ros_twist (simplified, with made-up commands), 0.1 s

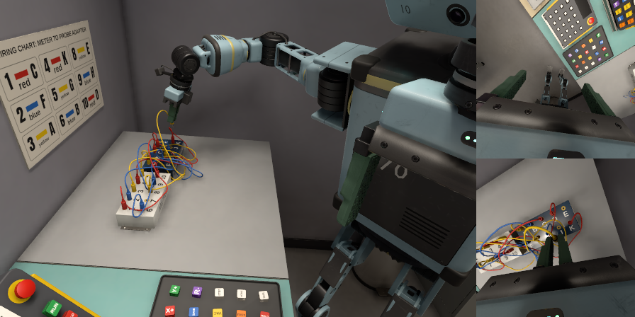R 279 -695 170, 16 -22 -96, -80 -60 0, 11. L 486 115 417, 0 -1 -100, 0 -100 1, 110. Base. Camera 696 134 587, -56 -63 -53, -77 63 7

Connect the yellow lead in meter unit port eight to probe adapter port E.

right_twist: {linear: {x: 0.030, y: -0.173, z: -0.116}, angular: {x: -0.56, y: -0.38, z: -0.12}}
right_gripper: {position: 0.000}
left_twist: {linear: {x: 0.000, y: 0.000, z: 0.000}, angular: {x: 0.00, y: 0.00, z: 0.00}}
left_gripper: {position: 0.110}
cmd_vel: {linear: {x: 0.000, y: 0.000}, angular: {z: 0.00}}
